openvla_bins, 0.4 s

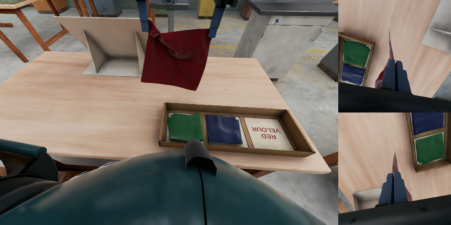R 131 -244 387, -6 61 79, -9 78 -61, 2. L -73 -263 389, 0 61 79, -2 -79 61, 2. Base. Head 10 52. Camera 441, 0 -62 -79

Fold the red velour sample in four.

132 125 124 127 136 122 7 128 129 131 128 139 141 7 128 128 128 128 128
